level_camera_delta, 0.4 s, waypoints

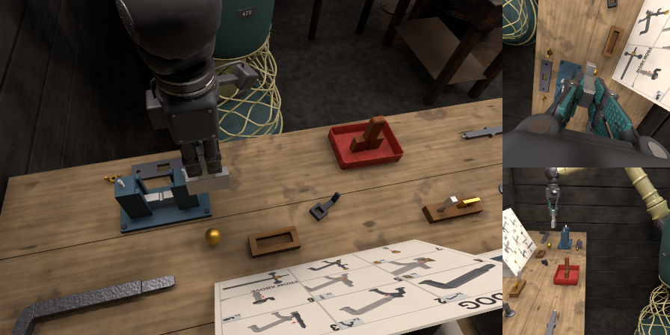R -67 384 265, 0 100 0, 21 0 -98, 18. Base. Camera 629, 1 84 54, 100 -1 0

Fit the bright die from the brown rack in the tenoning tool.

R399507536500500500482 B500500500
